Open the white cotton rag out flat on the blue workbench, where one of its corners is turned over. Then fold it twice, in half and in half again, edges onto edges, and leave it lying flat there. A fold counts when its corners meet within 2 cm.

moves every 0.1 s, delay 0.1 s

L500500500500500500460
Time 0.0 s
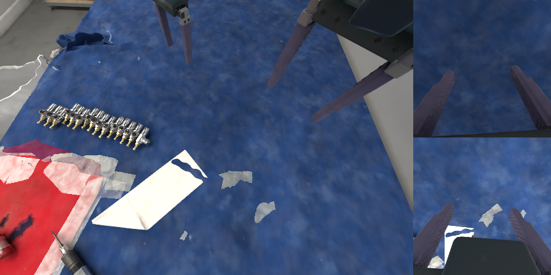C569 R536551287500600500566500425080e548482233 L480572343500600500434500575080e440498307

L498501490500497500460
L495502474500491500460
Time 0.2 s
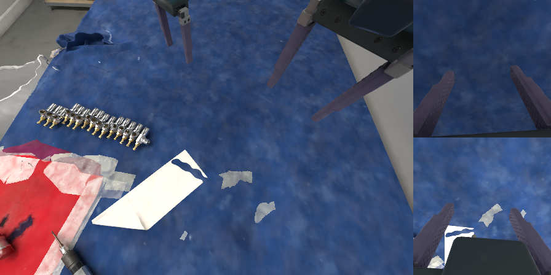C569 R536551287500600500567500425080e548482233 L480572341500600500432500574080e439498306

L493504461500487501500
L492505454499485501460
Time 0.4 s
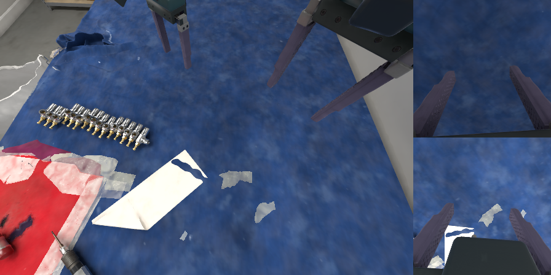C569 R536551287500600500567500425080e548482233 L478573333499600501426499567069e433498304

L492506451499483500460
L491506450500483500460
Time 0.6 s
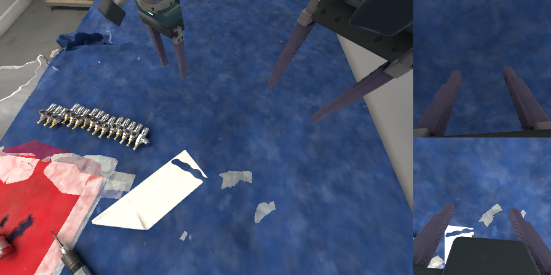C569 R536551287500600500567500425080e548482233 L477574325499600500420499560055e430499302

L491506449499483501460
L491507450499483501460
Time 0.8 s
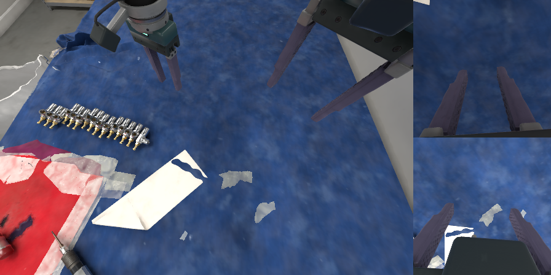C569 R536551287500600500567500425080e548482234 L474575311499600500411499547033e424500297

L491508451499483501467
L491509449499483501500
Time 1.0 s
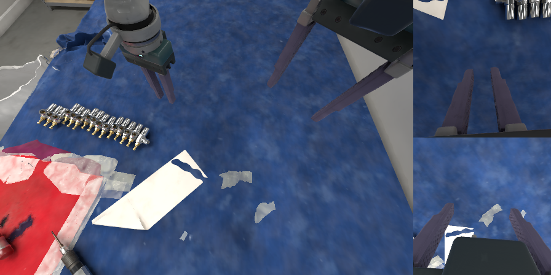C569 R536551287500600500567500425080e548482233 L473577304498600500407498538019e422501295

L492509450500482501500
L492509450500482500500
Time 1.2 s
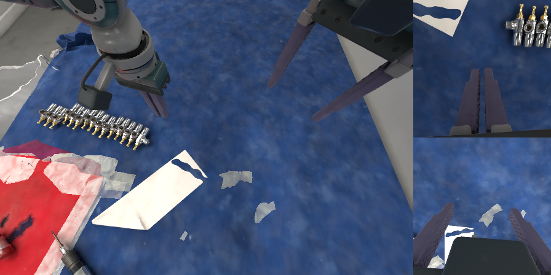C569 R536551287500600500567500425080e548482233 L471579290497600500403498522000e419504287

L491509452500482500500
L491510452499482501500
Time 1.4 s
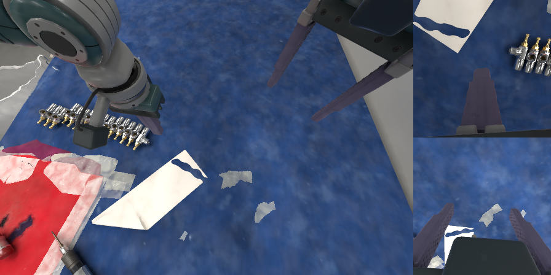C569 R536551287500600500567500425080e548482234 L469581280498600500400498509000e417506280

L492510453499482501500
L493510456500482501500
